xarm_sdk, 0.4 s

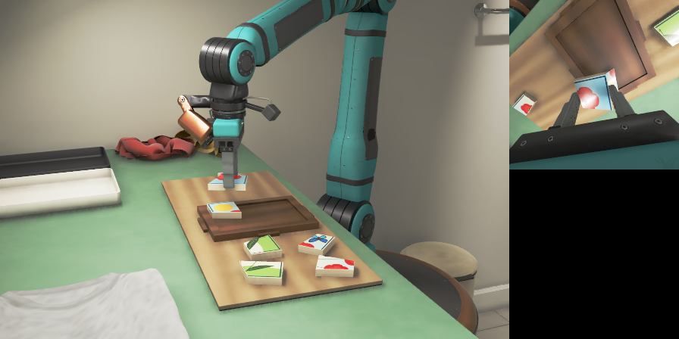R 303 374 86, 0 -1 -100, -2 100 -1, 53. Camera 146 1482 459, 9 -95 -31, -100 -10 -1
arm.set_servo_cartesian([302.6, 374.1, 85.7, -179.6, -0.1, -178.7])
arm.set_gripper_position(412)

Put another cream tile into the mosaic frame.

arm.set_servo_cartesian([298.4, 400.7, 84.5, -180.1, -0.1, -198.9])
arm.set_gripper_position(368)
